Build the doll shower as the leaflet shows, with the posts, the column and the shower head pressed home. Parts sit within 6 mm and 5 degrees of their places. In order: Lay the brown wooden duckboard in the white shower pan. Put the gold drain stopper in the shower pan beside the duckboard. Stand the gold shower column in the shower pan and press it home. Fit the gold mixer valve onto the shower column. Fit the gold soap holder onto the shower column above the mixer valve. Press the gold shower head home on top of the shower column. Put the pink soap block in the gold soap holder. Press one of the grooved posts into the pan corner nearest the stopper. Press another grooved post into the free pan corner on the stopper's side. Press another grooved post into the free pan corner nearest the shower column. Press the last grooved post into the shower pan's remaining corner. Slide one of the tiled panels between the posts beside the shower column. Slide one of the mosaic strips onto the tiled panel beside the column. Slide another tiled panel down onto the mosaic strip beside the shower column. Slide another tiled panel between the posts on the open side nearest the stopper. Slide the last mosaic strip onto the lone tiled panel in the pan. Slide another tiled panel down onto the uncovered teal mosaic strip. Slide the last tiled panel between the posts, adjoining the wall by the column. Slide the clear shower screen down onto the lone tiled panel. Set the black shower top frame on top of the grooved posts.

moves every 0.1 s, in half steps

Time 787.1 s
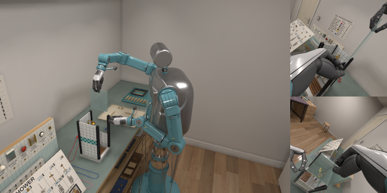C527 R431661572498600493465493406000t516537624i521551626m505552624e463631664 L455709565441526576579500561004t515463625i521444626m504444626e565720512

L506500499
hold
hold
hold
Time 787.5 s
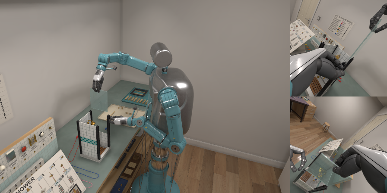C527 R431661572498600493465493406000t516537624i521551626m505552624e463631664 L456709565441526576579500561004t515463625i521444626m504444626e565719512

R500502500
R500504500
R498506500
R498508500500500498500
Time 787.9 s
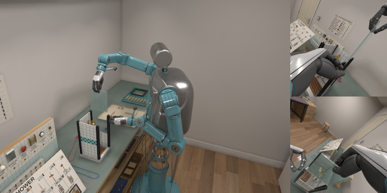C527 R431662572498600493465493406000t516537624i521551626m505552624e463631664 L456709565441526576579500561004t515463625i521444626m504444626e565720512

R498510498
R498512498
R498512498
R498512500500500498500
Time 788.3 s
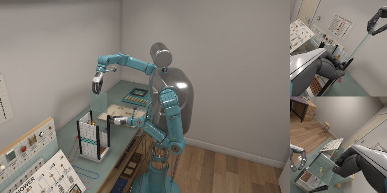C527 R430664571499600493465493406000t516537624i521551626m505552624e462633664 L456709565441526576579500561004t515463625i521444626m504444626e565720512

R498512500
R498510500
R500508500498502500500
R500504500
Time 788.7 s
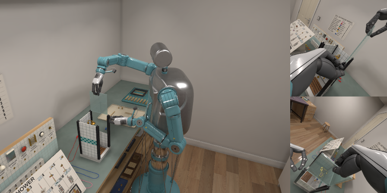C527 R430667571500600492465493407000t516537624i521551626m505552624e462634664 L456709565441526576579500561004t515462625i521444626m504444626e565720512

R500502500500500500500
hold
hold
hold
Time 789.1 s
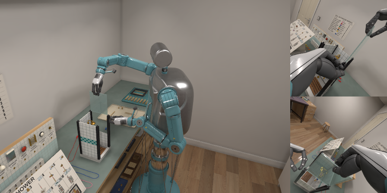C527 R430667571500600493465493407000t516537624i521551626m505552624e462634664 L456709565441526576579500561004t515462625i521444626m504444626e565720512

hold
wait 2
R500502500
R500504500
R500506500
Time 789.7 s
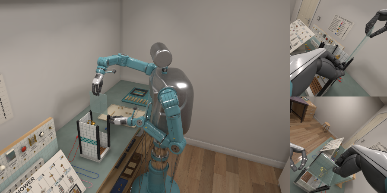C527 R430667571500600492465493407000t516537624i521551626m505552624e462635664 L456709565441526576579500561004t515463625i521444626m504444626e565720512

R500506500
R500504500
hold
R500500500
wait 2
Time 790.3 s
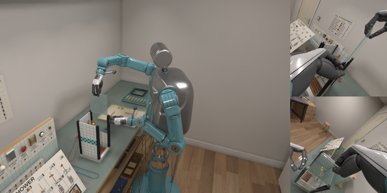C527 R430668571500600492465493407000t516537624i521551626m505552624e462635664 L456709565441526576579500561004t515463625i521444626m504444626e565720512

R500502500
R500504500
R500508500
R502510500
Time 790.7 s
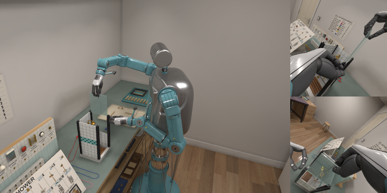C527 R430670571500600493465493407000t516537624i521551626m505552624e462636664 L456709565441526576579500561004t515463625i521444626m504444626e565720512

R502512498
R500512498500502500500
R500516498
R502518500
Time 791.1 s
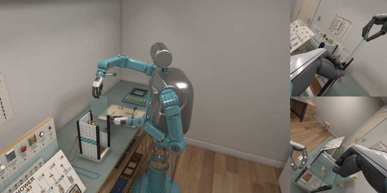C527 R430672571500600493464493407000t516537624i521551626m505552624e462637665 L456709565441526576579500561004t515463625i521444626m504444626e565720512

R500520500
R500522500
R500522500
R500524500e500506502
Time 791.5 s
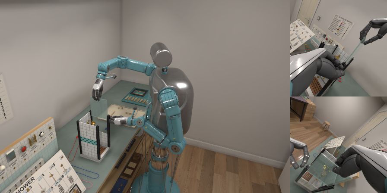C527 R430677571500600493464493407000t516537624i521551626m505552624e461639665 L456709565441526576579500561004t515463625i521444626m504444626e565720512

R500526500
R500528500
R500532500
R500534500
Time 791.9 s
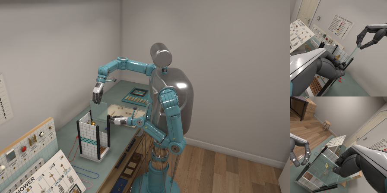C527 R430684571500600493464493407000t516537624i521551626m505552624e461642665 L456709565441526576579500561004t515462625i521444626m504444626e565720512

R500536500
R500538500
R500538500
R500536500
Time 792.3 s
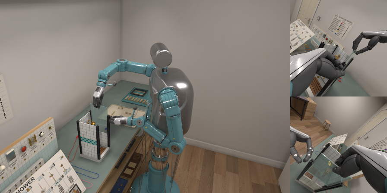C527 R430692571500600493464493407000t516537624i521551626m505552624e461646666 L456709565441526576579500561004t515463625i521444626m504444626e565720512

R500536500e500510500
R502536500
R500536500
R500536500
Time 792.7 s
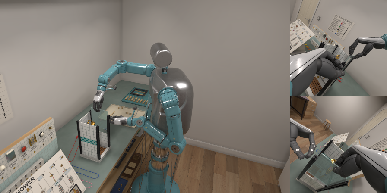C527 R430700571500600492464493407000t516537624i521551626m505552624e461649666 L456709565441526576579500561004t515462625i521444626m504444626e565720512

R500536500
R500532500
R500524500500500502500
R500514500
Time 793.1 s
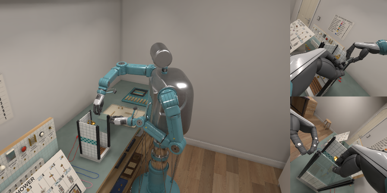C527 R430706571499600493464493407000t516537624i521551626m505552624e461653665 L456709565441526576579500561004t515463625i521444626m504444626e565720512

R500508500
hold
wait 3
R502502500
R502504500
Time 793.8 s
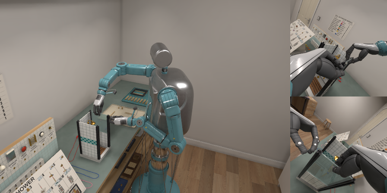C527 R430707571499600493464493407000t516537624i521551626m505552624e461654665 L456709565441526576579500561004t515463625i521444626m504444626e565720512

R500506500
R500506500
R500506500
hold
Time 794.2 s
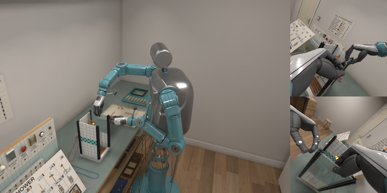C527 R430708571499600492464493407000t516537624i521551626m505552624e461654665 L456709565441526576579500561004t515463625i521444626m504444626e565720512

R500500500
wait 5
Rt501508498i500494498
R500500502t500503499i500498499m500499499
Rt500499500i500501500m500501500
Rt500499500
Rt500498500i500502500m500502500
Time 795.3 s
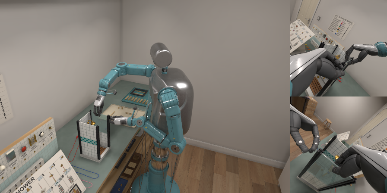C527 R430708571499600493464493407002t516536624i521553626m505553624e461654665 L456709565441526576579500561004t515462625i521444626m504444626e565720512

Rt500498500i500502500m500503500
R500500500t500496500i500505500m500505500
Rt500495500i500509500m500507501
Rt500497500
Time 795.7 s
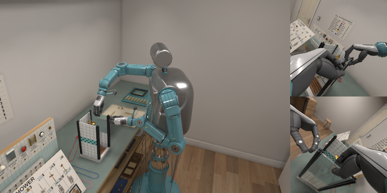C527 R430708571499600493464493407008t515533624i521555626m505557624e461654665 L456709565441526576579500561004t515463625i521444626m504444626e565720512

Rm500504501
hold
R500496500m499501500
R500492500
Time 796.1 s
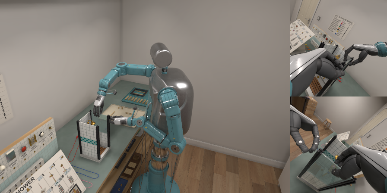C527 R430708571499600493464493407016t515531624i521562626m505562625e461654665 L456709565441526576579500561004t515462625i521444626m504444626e565720512

R500484500
R502476500
R502472504
R503472510
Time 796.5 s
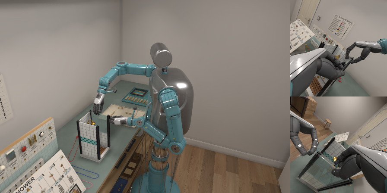C527 R431704571499600493464493407016t515531624i521562626m504562625e462652666 L456709565441526576579500561004t515463625i521444626m504444626e565720512

R508474521
R513478533m500501500
R517482546
R520488556t500499500i500501499
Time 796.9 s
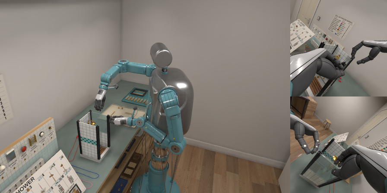C527 R433699578499600493464493407017t515531624i521562626m504563625e464650673 L456709565441526576579500561004t515463625i521444626m504444626e565720512

R524496565
R525506571t500498500i500502500m500502500
R524514577e544498565
R524518581502502498500t500498500i500502500m500502500
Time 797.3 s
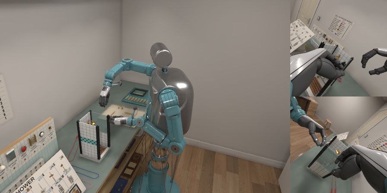C527 R438699593499600492464492407020t515529624i521564625m504564625e472650687 L456709565441526577579500561004t515463625i521444626m504444626e565720511

R518524580502508498500
R510536581502514498500t500498500i500502500m500502500
R500544580500520498500
R492548582500524498500t500498500i500503500m500502500
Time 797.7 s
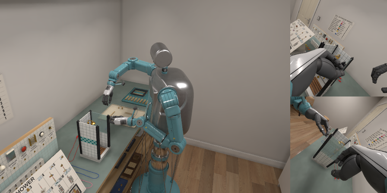C527 R440706610499600493455493411024t515527624i521566625m504566625e484652699 L456709565441526576579500561004t515463625i521444626m504444626e565719512

R490550581502526498500i500502500m500502500
R490552581502528498500t500498500i500502500m500502500
R490550581502528498500t500498500i500502500
R490550581502526498500t500497500i500502500m500502500
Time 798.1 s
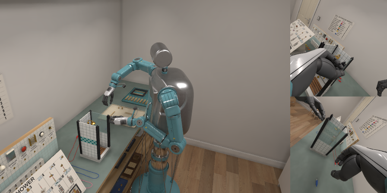C527 R438717628499600494438495422028t515526624i521568625m504568625e495655707 L456709565441526576579500561004t515463625i521444626m504444626e565719512

R490550581502526498500i500502500
R492550582502528498500t500498500i500502500m500502500
R490548581502528498500t500498500i500502500m500502500
R490550581502526500500t500498500i500502500m500502500
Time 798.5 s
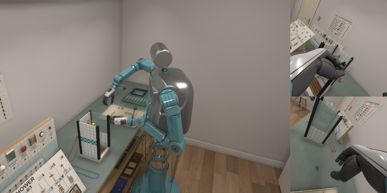C527 R436728645499600496424497435032t515523624i521571625m504570625e503656711 L456709565441526576579500561004t515463625i521444626m504444626e565719512

R490550581502526500500t500498500i500502500m500502500
R492550582502528498500t500498500i500502500m500502500
R492550584502528498500t500498500i500502500m501502500
R490550583502526498500t500498500m501502500
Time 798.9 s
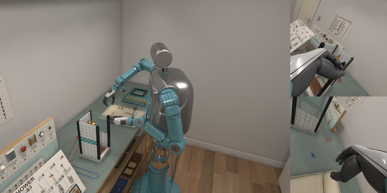C527 R435737661500600497414498450036t515521624i522573625m504573625e508657712 L456709565441526576579500561004t515463625i521444626m504444626e565719512

R490548583502526500500t500497500i500502500m500502500
R488548581502528500500m500502500
R488550581502528498500t500497500i500502500m500502500e492506497
R488550581502526498500m500502500
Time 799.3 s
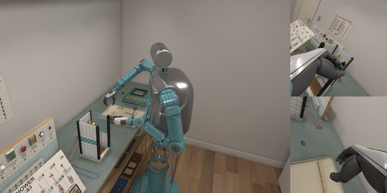C527 R432748678500600498405499468041t515519624i522575625m504575625e508658712 L456709565441526576579500561004t515463625i521444626m504444626e565720512

R488546577504524500500t501498500i500502500m500502500
R493544574502524498500m500502500
R494534558502520500500i500502500
R494524540502512500500
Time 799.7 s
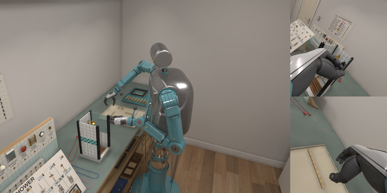C527 R430758695501600499401500487045t515517624i522577625m504578625e506662711 L456709565441526576579500561004t515463625i521444626m504444626e565720512

R496512522502506500500
hold
hold
hold
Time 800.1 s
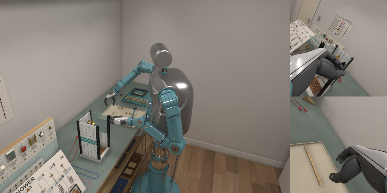C527 R430760698501600500401500489046t515517624i522578625m504578625e505662711 L456709565441526576579500561004t515463625i521444626m504444626e565720512

L504500498
L511500495
L521500490
L528500483t500502500i500499500m500499500
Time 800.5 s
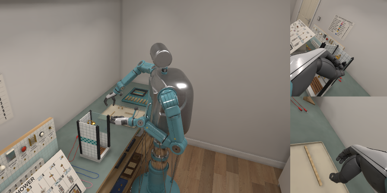C527 R430760698500600500401500489046t515517624i522578625m504578625e505662711 L458709563441526576579500561004t515462625i521444626m504444626e568719511

L531502469500502500500
L533504453500504500500i500498500m500498500
L535504437500504500500t500502500i500498500m500497500
L534504427500504500500m500498500
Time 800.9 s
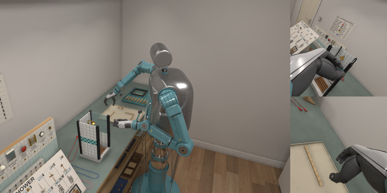C527 R430760698500600500401500489046t515517624i522578625m504578625e505662711 L465710554442526578580500560007t515464625i521442626m504442626e576713500

L532504423500506500500t500503500i500497500m500497500
L532504423500506500500t500502500i500498500m500499500
L532504423500506500500t500504500i500496500m500497500
L532504423500506500500t500501500i500498500m500499500
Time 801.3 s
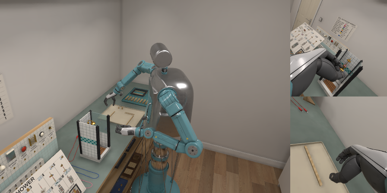C527 R430760698500600500401500489046t515517624i522578625m504578625e505662711 L472710537446526580583500556013t515467625i521439626m504440626e584699483

L532504423500506500500t500504500i500496500m500496500
L532504423502504500500t500501500i500499500m500498500
L532504423502504500500t500504500i500496500m500496500
L532504423500504500500t500501500i500499500m500499500
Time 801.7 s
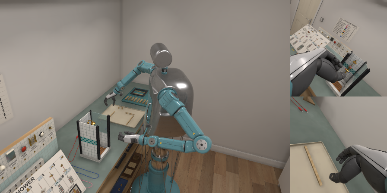C527 R430760698500600500401500489046t515517624i522578625m504578625e505662711 L479711521450526583585500552019t515470625i521436626m504436626e591683473

L532506423500506500500t500504500i500496500m500496500
L532508423500506500500t500502500i500499500m500499500e516446485
L528506426500504500500t500505500i500496500m500496500e520468504
L527506434500504500500t501501500i500499500m500499500e524492521
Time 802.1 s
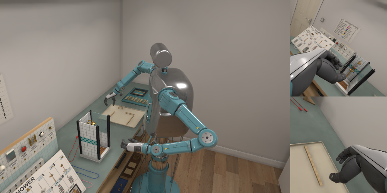C527 R430760698500600500401500489046t515517624i522578625m504578625e505662710 L486712505453526585588500548025t515473625i521433626m504433626e594671469

L521504452t501503500i500497500m500497500e518504520
L513504469
L506502484500500500500t500502500e505502507
hold
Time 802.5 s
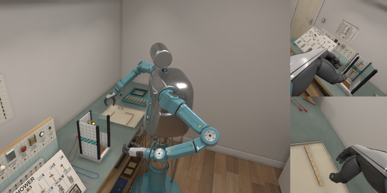C527 R430760698501600500401501489046t515517624i522578625m504578625e505662710 L489713498455526585588499547030t515476625i521431626m504431626e597671472

hold
hold
hold
B499494495
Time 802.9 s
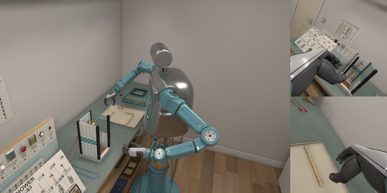C527 R430760698500600500401500489046t515517624i522578625m504578625e505662710 L489713497455526585588500547031t515476625i521430626m504431626e597672472

B496484486
B493473477
B490462469
B488453462
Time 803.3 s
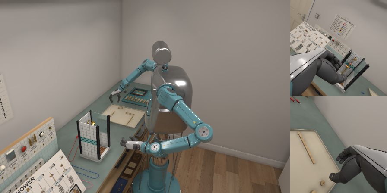C527 R442760721501600500400501497046t515517624i522578625m504578625e515662724 L485713516462526589592500540031t515476625i521430626m504430626e591672481

B485447456
B484443451
B483440449
B483440448
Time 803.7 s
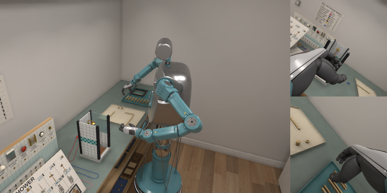C527 R470760763500600500401500513046t515517624i522578625m504578625e542662754 L481713554476526594597500525031t515476625i521430626m504430626e581672501

B483441450
B484445453
B486450457
B488457463
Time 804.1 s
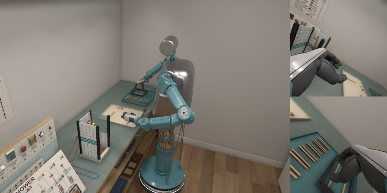C527 R498760794500600499403500525046t515517624i522578625m504578625e573662778 L482712585488526596599500512031t515476625i521430626m504430626e574672523

B491466471
B494476480
B497487489
hold
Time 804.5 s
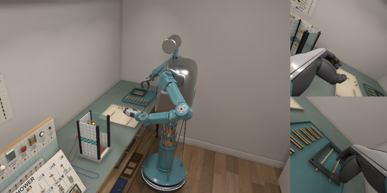C527 R515760808500600499405500532046t515517624i522578625m504578625e588662788 L485712601494526596600500506031t515476625i521430626m504430626e572672533

hold
hold
hold
hold
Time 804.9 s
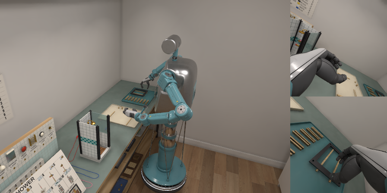C527 R514760808500600500405500532046t515517624i522578625m504578625e587662788 L484713601494526596600500506031t515476625i521430626m504430626e572672533

hold
hold
E499500
E484503
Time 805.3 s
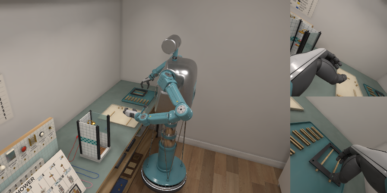C527 R514760808500600500405500532046t515517624i522578625m504578625e587662788 L484713601494526596600500506031t515476625i521430626m504430626e572672533

E456510
E422518
E394524
E379527
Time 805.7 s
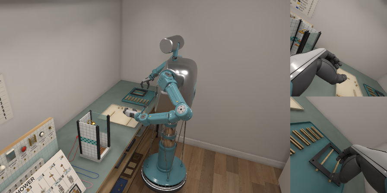C527 R514760808500600500405500532046t515517624i522578625m504578625e587662788 L484713601494526596600500506031t515476625i521430626m504430626e572672533

E382526
E401522
E435514
hold
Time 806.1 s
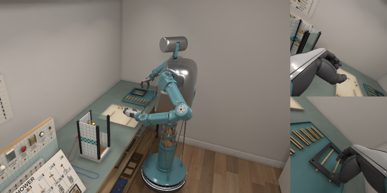C527 R514760808500600500405500532046t515517624i522578625m504578625e587662788 L484713601494526596600500506031t515476625i521430626m504430626e572672533

hold
hold
hold
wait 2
R500508500i499499500m500499500
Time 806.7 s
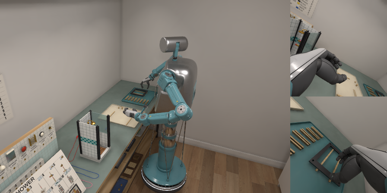C527 R514760808500600500405500532046t515517624i522578625m504578625e587662788 L484713601494526596600500506031t515476625i521430626m504430626e572672533

R500520500t500501500i499498500m500498500
R501532498t500504500m500499500
R503538499500502500500t500502500m500498500
R503540499t500502500i500499500m500499500
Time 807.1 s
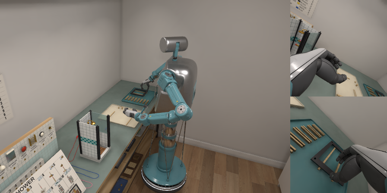C527 R514766808500600499405501532042t516519624i521576625m504576625e585666787 L484713601494526596600500506031t515476625i521430626m504430626e572672533

R502540501t500505500i500496500m500497500
R500532500t499500500i500499500m500499500
R500522500502502501500t500504500i500497500m500498500
R502512501t500498500i500501500m499500500
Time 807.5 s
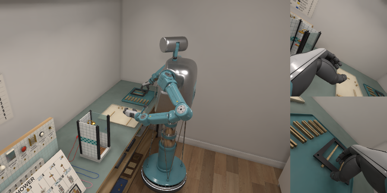C527 R514773808500600500406500533038t515521624i521574625m504574625e583672785 L484713601494526596600500506031t515476625i521430626m504430626e572672533

Rm499500500
Rm500501500
R498500499m501500500
hold
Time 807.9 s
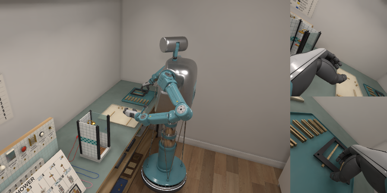C527 R515773808500600500406500534040t515520624i521574625m504574625e584672785 L484713601494526596600500506031t515476625i521430626m504430626e572672533

hold
hold
R498500499
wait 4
R501504503
R501508503
